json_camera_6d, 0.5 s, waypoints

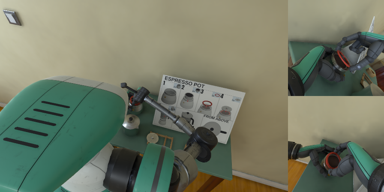R -48 21 1044, -33 54 78, 37 -69 63, 61, tips 15 7 125, 24 83 126, 7 83 125, -10 42 59, -22 41 53. L -51 52 1079, 76 63 -18, -61 58 -55, 78, tips 15 1 125, 21 -90 126, 4 -95 125, -12 -97 122, -28 -93 108. Base. Camera 876, 4 -68 -74
{"right": {"position": [-0.048, 0.021, 1.044], "rotation": [-0.871, -0.491, -0.028, 0.367, -0.687, 0.628], "gripper": 0.061, "thumb": [0.015, 0.007, 0.125], "index": [0.024, 0.083, 0.126], "middle": [0.007, 0.083, 0.125], "ring": [-0.010, 0.042, 0.059], "little": [-0.022, 0.041, 0.053]}, "left": {"position": [-0.051, 0.052, 1.079], "rotation": [0.243, -0.522, -0.817, -0.607, 0.575, -0.548], "gripper": 0.078, "thumb": [0.015, 0.001, 0.125], "index": [0.021, -0.090, 0.126], "middle": [0.004, -0.095, 0.125], "ring": [-0.012, -0.097, 0.122], "little": [-0.028, -0.093, 0.108]}, "base": [0.000, 0.000, 0.000]}

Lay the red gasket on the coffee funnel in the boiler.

{"right": {"position": [-0.045, 0.023, 1.044], "rotation": [-0.869, -0.493, -0.035, 0.364, -0.686, 0.630], "gripper": 0.065, "thumb": [0.015, 0.006, 0.125], "index": [0.024, 0.085, 0.126], "middle": [0.007, 0.084, 0.126], "ring": [-0.010, 0.041, 0.059], "little": [-0.021, 0.041, 0.053]}, "left": {"position": [-0.051, 0.052, 1.079], "rotation": [0.244, -0.526, -0.814, -0.607, 0.572, -0.552], "gripper": 0.063, "thumb": [0.014, -0.025, 0.124], "index": [0.021, -0.080, 0.127], "middle": [0.004, -0.088, 0.125], "ring": [-0.013, -0.092, 0.123], "little": [-0.028, -0.093, 0.108]}, "base": [0.000, 0.000, 0.001]}
